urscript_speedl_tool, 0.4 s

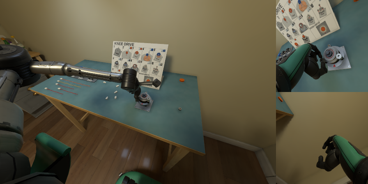R 555 318 120, 54 71 45, 8 -58 81, 15, tips 17 26 107, 17 68 108, 6 43 74, -10 40 66, -21 39 60. L -21 383 370, -1 100 -1, -7 -1 -100, 7, tips 19 -31 106, 18 -63 107, 6 -44 67, -10 -42 60, -22 -41 54. Base. Head 22 36. Camera 450, -3 68 74, 100 5 0

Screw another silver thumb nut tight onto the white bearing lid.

speedl(in_tool([0.000, 0.000, 0.000, 0.00, 0.00, 0.00]), a=5) # right
rq_move(217) # right
set_thumb([0.000, 0.000, 0.000]) # right
set_index([0.000, 0.000, 0.000]) # right
set_middle([0.000, 0.000, 0.000]) # right
set_ring([0.000, 0.000, 0.000]) # right
set_little([0.000, 0.000, 0.000]) # right
speedl(in_tool([-0.001, 0.009, -0.003, -0.02, 0.00, -2.16]), a=5) # left
rq_move(235) # left
set_thumb([-0.003, 0.000, 0.000]) # left
set_index([0.000, 0.000, 0.000]) # left
set_middle([0.000, 0.003, 0.013]) # left
set_ring([0.000, 0.003, 0.013]) # left
set_little([0.001, 0.003, 0.009]) # left
set_base([0.000, 0.000, 0.000])
set_head([0.00, 0.00])
